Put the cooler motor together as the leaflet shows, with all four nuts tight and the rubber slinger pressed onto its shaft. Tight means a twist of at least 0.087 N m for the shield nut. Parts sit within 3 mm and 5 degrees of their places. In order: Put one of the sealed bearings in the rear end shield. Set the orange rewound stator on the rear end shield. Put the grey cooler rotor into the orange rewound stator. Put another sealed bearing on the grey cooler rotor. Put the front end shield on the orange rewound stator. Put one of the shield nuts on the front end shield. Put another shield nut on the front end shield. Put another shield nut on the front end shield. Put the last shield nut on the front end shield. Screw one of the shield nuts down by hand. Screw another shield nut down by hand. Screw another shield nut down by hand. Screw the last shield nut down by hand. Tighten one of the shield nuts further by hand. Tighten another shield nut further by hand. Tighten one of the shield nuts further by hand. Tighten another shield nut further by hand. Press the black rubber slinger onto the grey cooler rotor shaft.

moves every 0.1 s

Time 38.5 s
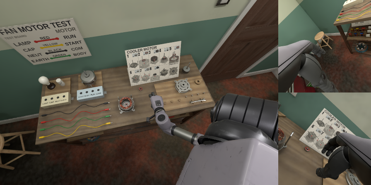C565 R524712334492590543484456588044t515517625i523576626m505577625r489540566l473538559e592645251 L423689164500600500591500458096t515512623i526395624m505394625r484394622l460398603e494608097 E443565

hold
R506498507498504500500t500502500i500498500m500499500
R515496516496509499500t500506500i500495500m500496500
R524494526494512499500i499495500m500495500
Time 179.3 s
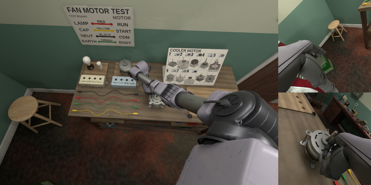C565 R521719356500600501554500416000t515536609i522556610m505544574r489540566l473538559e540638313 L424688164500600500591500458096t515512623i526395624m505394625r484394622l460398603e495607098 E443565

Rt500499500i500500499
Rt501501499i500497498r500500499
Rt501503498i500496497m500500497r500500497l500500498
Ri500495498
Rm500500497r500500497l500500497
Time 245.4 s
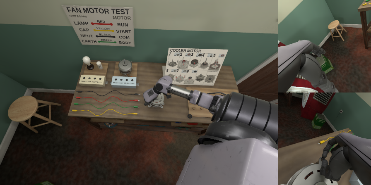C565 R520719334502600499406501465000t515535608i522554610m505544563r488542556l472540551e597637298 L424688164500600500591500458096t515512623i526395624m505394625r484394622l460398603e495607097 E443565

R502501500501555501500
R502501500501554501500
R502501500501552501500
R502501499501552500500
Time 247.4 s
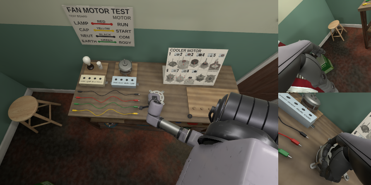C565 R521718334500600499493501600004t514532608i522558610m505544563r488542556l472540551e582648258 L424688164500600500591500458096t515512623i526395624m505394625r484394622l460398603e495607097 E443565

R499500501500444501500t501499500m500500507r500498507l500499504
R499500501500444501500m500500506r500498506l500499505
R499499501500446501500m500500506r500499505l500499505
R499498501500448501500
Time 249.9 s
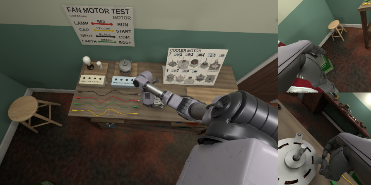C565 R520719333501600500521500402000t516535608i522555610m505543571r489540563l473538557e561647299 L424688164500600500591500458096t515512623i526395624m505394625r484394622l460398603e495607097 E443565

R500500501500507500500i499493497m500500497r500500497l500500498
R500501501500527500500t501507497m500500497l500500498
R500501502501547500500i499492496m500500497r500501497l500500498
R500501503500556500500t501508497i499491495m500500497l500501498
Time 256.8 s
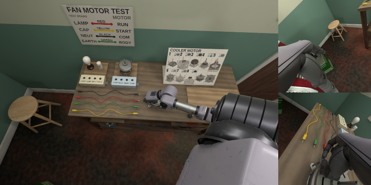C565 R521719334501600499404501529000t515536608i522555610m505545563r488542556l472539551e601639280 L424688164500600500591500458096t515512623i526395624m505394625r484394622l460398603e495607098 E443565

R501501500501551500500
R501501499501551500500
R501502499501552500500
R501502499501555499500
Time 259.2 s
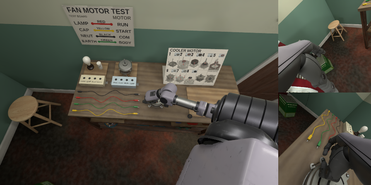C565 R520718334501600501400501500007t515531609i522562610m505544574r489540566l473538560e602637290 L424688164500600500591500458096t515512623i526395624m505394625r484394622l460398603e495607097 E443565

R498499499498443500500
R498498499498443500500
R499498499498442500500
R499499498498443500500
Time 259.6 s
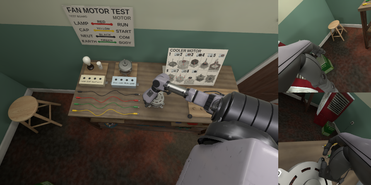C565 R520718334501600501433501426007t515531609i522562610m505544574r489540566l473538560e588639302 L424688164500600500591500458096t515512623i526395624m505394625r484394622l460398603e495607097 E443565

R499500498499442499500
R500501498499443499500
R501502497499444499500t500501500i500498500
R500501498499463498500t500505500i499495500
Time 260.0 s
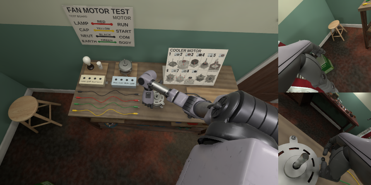C565 R520719333499600501509501400007t515531609i522561610m505544574r489540566l473538560e565646301 L424688164500600500591500458096t515512623i526395624m505394625r484394622l460398603e495607098 E443565

hold
Ri499495500
Rt500503500i499495500
Rt500503500i499495500
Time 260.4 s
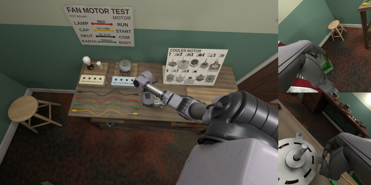C565 R520719333500600500521500402000t515535609i522556610m505544574r489540566l473538560e561647299 L424688164500600500591500458096t515512623i526395624m505394625r484394622l460398603e495607097 E443565

Rt500499499i500499499
Rt501503498i500496497m500500499r500500499l500500499
Rm500500497r500500497l500500498
Rt501505498i500495498l500500497
Rm500500497r500500497
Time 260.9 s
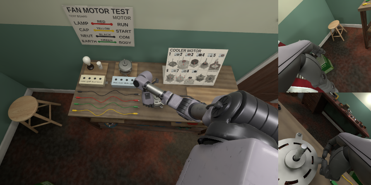C565 R520719333501600500521500402000t515535608i522554610m505544571r489540563l473538557e560647299 L424688164500600500591500458096t515512623i526395624m505394625r484394622l460398603e495607097 E443565

Rt501506498i500494497m500500497r500500497l500500498
Rt501506497m500500497l500500498
R500501500500502500500t501507497i499493496m500500497r500500497l500500498
R500501501500520500500
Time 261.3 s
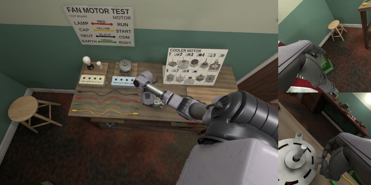C565 R520719333501600500517500401000t515535608i522554610m505544568r489540560l473538555e561647299 L424688164500600500591500458096t515512623i526395624m505394625r484394622l460398603e495607097 E443565

R499501502501542500500t501508496i499492495m500500497r500501498l500501498
R500501503500554500500
R500501503500557501500i499491495m500500497r500501498l500501498
R500501503500559501500
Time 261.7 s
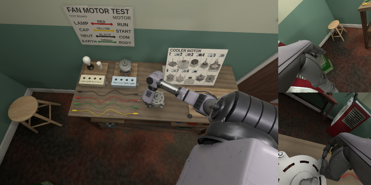C565 R520719333501600500444501417000t515535608i522555610m505544564r488542558l473539553e580642303 L424688164500600500591500458096t515512623i526395624m505394625r484394622l460398603e495607097 E443565

R501501502500557501500
R501501502500558501500m500501499r500501499l500501499
R501501502500557501500
R502501501501556501500
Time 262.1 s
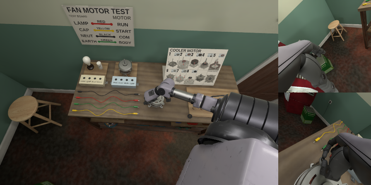C565 R520719334501600499401501487000t515535608i522554610m505545563r488542556l472540552e599637296 L424688164500600500591500458096t515512623i526395624m505394625r484394622l460398603e495607097 E443565

R502501501501553501500
R502501501501552501500
R502501500501550500500
R501501499501550500500
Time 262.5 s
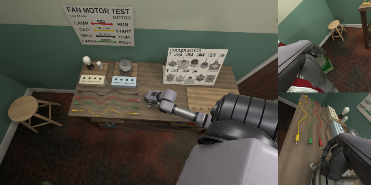C565 R521719335500600499414501551000t515535608i521554610m505545563r488543556l472540551e600641275 L424688164500600500591500458096t515512623i526395624m505394625r484394622l460398603e495607098 E443565

R501501499501551500500
R501501498501553500500
R501502498501554500500
R501502498501557500500
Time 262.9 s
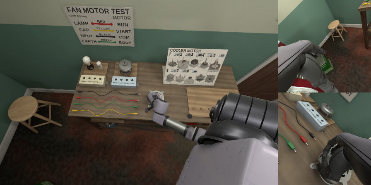C565 R522719334499600499474501596000t515535608i521554610m505545563r488543556l472540551e588647260 L424688164500600500591500458096t515512623i526395624m505394625r484394622l460398603e495607098 E443565

R500501498500557499500
R499501498500558499500
R499501498501557499500
R499501498501550499500t502506498i500495497
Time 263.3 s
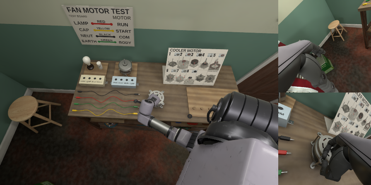C565 R522719333499600500561500579000t514535608i521554610m505545563r488543556l472540551e568652259 L424688164500600500591500458096t515512623i526395624m505394625r484394622l460398603e495607098 E443565

R498499498500530499500t501501499i500499499
R499497499500504499500t500499500i500501500
R500498501499474499500
R501500501499453500500t500497500i500503500m500500502r500499501l500499501
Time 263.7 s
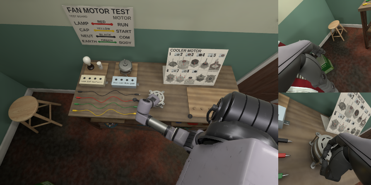C565 R522718333500600499553501585000t514534608i522555610m505545563r488543556l472540552e566652260 L424688164500600500591500458096t515512623i526395624m505394625r484394622l460398603e495607097 E443565

R501500501500445500500t501495500i501507500m500499505r500499505l500499504
R500500502501443501500i501507500m500500506r500498506l500498505
R499500502500442501500t501498501m500500506r500498506l500499505
R500499502500443501500m500500506r500499505l500499504
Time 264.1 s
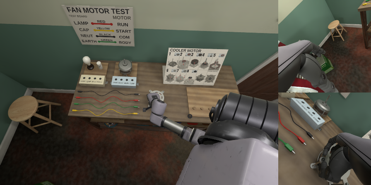C565 R521719334501600499473501596008t515530608i522562610m505544570r489540563l473538557e585648259 L424688164500600500591500458096t515512623i526395624m505394625r484394622l460398603e495607097 E443565

R499499502500444501500
R498499501500445501500l500500502
R498499501500446501500m500500501r500500501
R498499501500448501500
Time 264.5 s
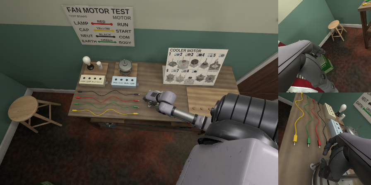C565 R521719334501600500412501548007t516530609i522562610m505544574r489540566l473538559e599642272 L424688164500600500591500458096t515512623i526395624m505394625r484394622l460398603e495607097 E443565

R499499500499448501500
R498498500498448501500
R498499500498446501500
R498499499499445501500
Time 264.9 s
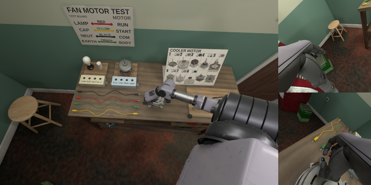C565 R520719334501600501403501474007t516530609i522562610m505544574r489540566l473538560e600636294 L424688164500600500591500458096t515512623i526395624m505394625r484394622l460398603e495607097 E443565

R498498498499444500500
R499498498498442500500
R499499499498442500500
R500500498499443499500
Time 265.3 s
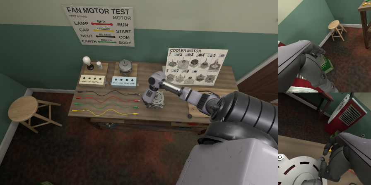C565 R520718334500600501455501411007t516530609i522562610m505544574r489540566l473538560e583641303 L424688164500600500591500458096t515512623i526395624m505394625r484394622l460398603e495607097 E443565

R500501497499442499500
R500502498499443498500t500501500i500499500
R500501499499459498500t500504500i500496500
R499500498499481498500t500505500i500495500
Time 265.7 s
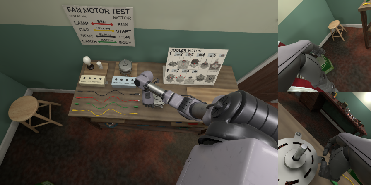C565 R520719333500600500521500402004t516533609i522560610m505544574r489540566l473538560e562646300 L423688164500600500591500458096t515512623i526395624m505394625r484394622l460398603e496607098 E443565

Ri500495500
Rt500503500i500495500
R499500500500500500500t500498500i500495500
Ri500495500
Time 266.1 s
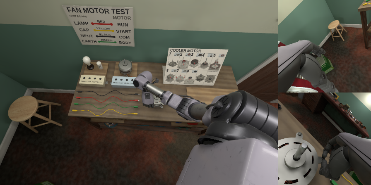C565 R520719333501600500522500402000t516535609i522555610m505544574r489540566l473538560e560647299 L424688164500600500591500458096t515512623i526395624m505394625r484394622l460398603e495607097 E443565

Rt500502498i500498498
Rt501505498i500497497m500500498r500500498l500500498
Rm500500497r500500497
R500500501t500505499i499495498m500500497l500500497
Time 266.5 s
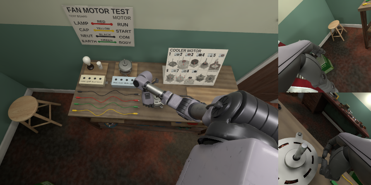C565 R520719333500600500522500402000t516536608i522555610m505544572r489540564l473538558e560647299 L424688164500600500591500458096t515512623i526395624m505394625r484394622l460398603e495607097 E443565

Ri499494497m500500497r500500497
Rt500505498i499493497m500500497r500500497l500500498
Rt501506498i500492496m500500497l500500498
R500501501501516500500t501506497i499492495m500500497r500501497l500500498
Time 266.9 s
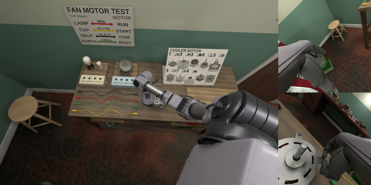C565 R520719333500600500522500402000t515536608i522555610m505544568r489540561l473538556e560647299 L424688164500600500591500458096t515512623i526395624m505394625r484394622l460398603e495607097 E443565

R500501502501539500500
R500501502500553500500t501508496i499491494m500500497r500501498l500501498
R500501503499557500500i499491495m500500497r500501498
R501501503500557501500
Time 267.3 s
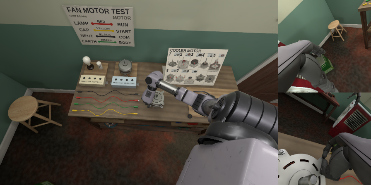C565 R520719334502600500447501415000t515536608i522555610m505544564r488542558l473539553e578642303 L424688164500600500591500458096t515512623i526395624m505394625r484394622l460398603e495607097 E443565

R501501503500558501500m500501498r500501498l500501498
R501501502500558501500
R501501502500557501500
R501501502500556501500
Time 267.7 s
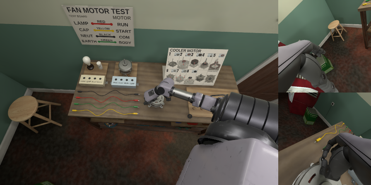C565 R520719334501600499401501483000t516536608i522555610m505545563r488542556l472539551e598637296 L424688164500600500591500458096t515512623i526395624m505394625r484394622l460398603e495607097 E443565

R501501501501555501500
R501501501501552501500
R501501500501551501500
R501501500501549500500
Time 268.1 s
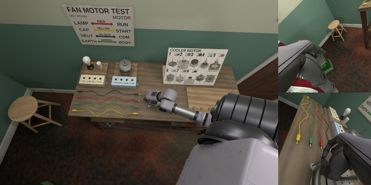C565 R521719335500600499417501555000t515535608i522554610m505545563r488542556l472539551e600641276 L424688164500600500591500458096t515512623i526395624m505394625r484394622l460398603e495607098 E443565

R501501499501550500500
R501501499501553500500
R500501499501554500500
R500501499501556499500
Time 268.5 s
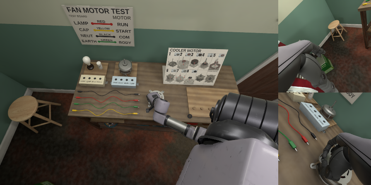C565 R522719334499600499479501598000t515535608i521554610m505545563r488542556l472539551e589646261 L424688164500600500591500458096t515512623i526395624m505394625r484394622l460398603e495607098 E443565

R500501498501558499500
R499501498501558500500
R499501498501557500500
R498501498500553499500t502507497i500494496l500501500
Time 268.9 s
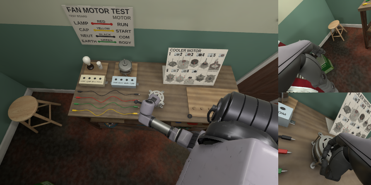C565 R522719333498600500559501581000t515535608i521554610m505545563r488542556l472539551e569651258 L424688164500600500591500458096t515512623i526395624m505394625r484394622l460398603e495607098 E443565

R498499499500534499500t501502499i500498499
R499497500500510499500t500499500i500501500l500499500
R500497501500483499500l500499500
R500499501500463499500t500498500
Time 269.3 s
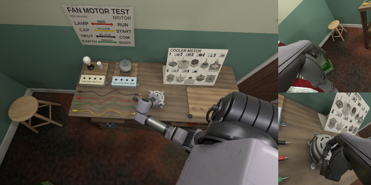C565 R521718334499600501566500575000t515535608i522554610m505545563r488542556l472539551e564652260 L423688164500600500591500458096t515512623i526395624m505394625r484394622l460398603e495607097 E443565

R501501501500454500500t501496500i501506500m500499505r500499504l500499504
R500500502500453500500t501495500i501507500m500500506r500499505
R500501502500452500500t501497500m500500506r500499505l500499505
R500503501500456501500t500504500i500497500m500499507r500499507l500499505
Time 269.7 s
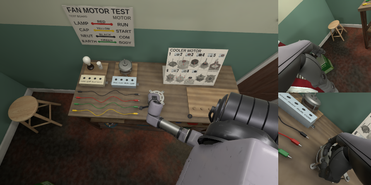C565 R521719334501600500495500600008t516530608i522561610m505545569r489541561l473538556e580649257 L424688164500600500591500458096t515512623i526395624m505394625r484394622l460398603e495607097 E443565

R500502500500472501500t500507500m500499506
R500500500500490501500i500495500
Rt500504500i499495500
Rt501498500i500495500
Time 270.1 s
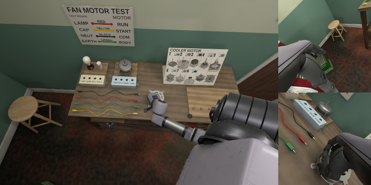C565 R521719334500600500479500598000t515535609i522555610m505544574r489540566l473537559e586647259 L424688164500600500591500458096t515512623i526395624m505394625r484394622l460398603e495607097 E443565

Rt501498500i500495500
Rt501501499i500498499
Rt501506497i500497497m500500498r500500498l500501499
Rt501510495i500495495m500500497r500500497l500500497
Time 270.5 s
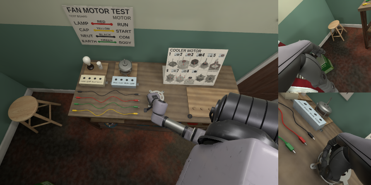C565 R521719334500600500479500598000t515534608i521553610m505544574r489540566l473537559e586647259 L424688164500600500591500458096t515512623i526395624m505394625r484394622l460398603e495607097 E443565

Ri500493495m500500497
Rt501510496i499492495m500500497r500500497l500500498
Rm500500497r500500497l500500498
Rm500500497l500500498
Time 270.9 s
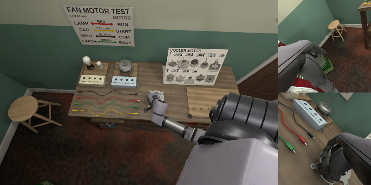C565 R521719334500600500479500598000t515535608i521554610m505544569r489540561l473538555e586647259 L424688164500600500591500458096t515512623i526395624m505394625r484394622l460398603e495607097 E443565

Rm500500497r500500497l500500498
hold
R500500500500504500500m500500497r500501497l500501498
R501501500500524500500
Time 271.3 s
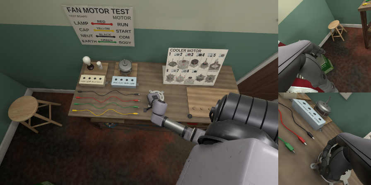C565 R522719334499600500485500599000t515535608i521554610m505544566r488541558l473538553e586647259 L424688164500600500591500458096t515512623i526395624m505394625r484394622l460398603e495607097 E443565

R501501499500545500500m500500497r500501498l500501498
R501501499500556500500
R500501498500559500500m500501498r500501499l500501499
R500501498500559499500r500501499
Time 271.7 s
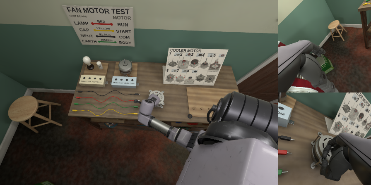C565 R522719334498600500561501580000t514536608i521553609m505544563r488542557l472539552e568652259 L424688164500600500591500458096t515512623i526395624m505394625r484394622l460398603e495607098 E443565

R499501498500554499500t502506497i500494497
R499501499500536499500t501502499i500500501m500499501r500499501l500500501
Rt502499500i500502501m500499502l500499501
Ri500503501
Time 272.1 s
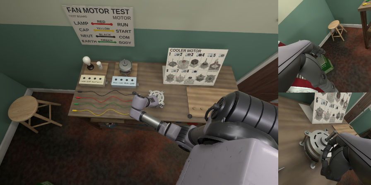C565 R522719333499600501588500548000t514535608i521552608m505544564r488541557l473539552e557653265 L424688164500600500591500458096t515512623i526395624m505394625r484394622l460398603e495607097 E443565

Rt502498500i500503501
Ri500504501
Rt500496500i500505501
Rt500495500i501509501m500500503r500499503l500500502
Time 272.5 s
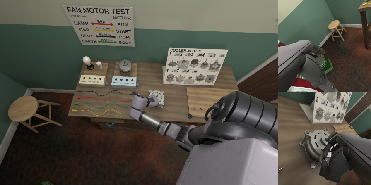C565 R522719333499600501588500548003t515532608i522556608m505544565r488541557l473538552e557653266 L424688164500600500591500458096t515512623i526395624m505394625r484394622l460398603e495607097 E443565

Rt501497500i501510502m500500506r500499505l500499504
Rt501499500i501506501m500500506r500499506l500499505
R500499500i500501500m500500505r500500505l500499504
R500495500i500499500m500500503r500500504l500500503
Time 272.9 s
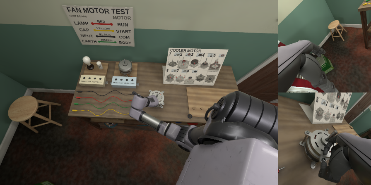C565 R522719333499600501588500548008t516530608i522563609m505544572r489540564l473537558e557653266 L424688164500600500591500458096t515512623i526395624m505394625r484394622l460398603e495607097 E443565

R500491500m500500502
R500487500m500500502
R500485500m500500501
R500490500
